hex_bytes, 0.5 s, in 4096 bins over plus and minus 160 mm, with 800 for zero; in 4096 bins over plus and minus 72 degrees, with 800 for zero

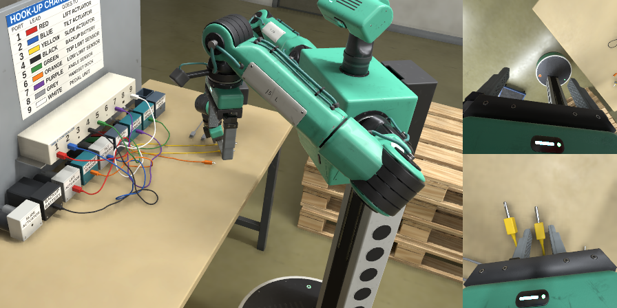R 57 1149 1743, 34 94 5, 16 0 -99, 32. L 22 564 899, 0 100 0, -25 0 97, 110. Base. Camera 1968, 4 56 83, 100 -8 0

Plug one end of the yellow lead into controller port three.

7F9801822800800800FFF800800800800800800000800800800
